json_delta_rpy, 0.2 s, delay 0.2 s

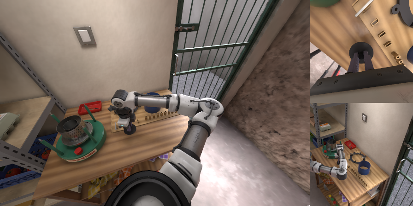R 614 77 98, 1 0 -100, 96 -28 1, 16. Base. Camera 252 -14 615, 72 -12 -68, -16 -99 0

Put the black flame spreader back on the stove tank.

{"arm": {"position": {"x": 1.9, "y": 33.2, "z": 30.0}, "grip": 0.00}}
